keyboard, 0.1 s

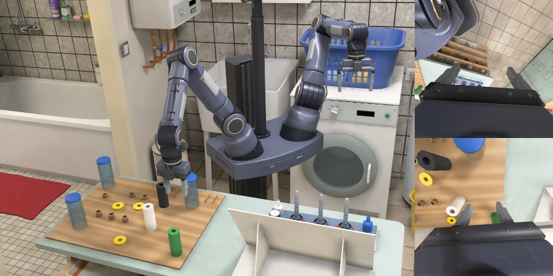R -185 957 1415, 1 100 0, 93 -1 -38, 56. L 538 772 1796, -2 98 -20, 99 0 -12, 110. Base. Camera 1125, -4 47 88, 100 8 0

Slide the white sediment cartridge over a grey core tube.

R> a23 f3 w2
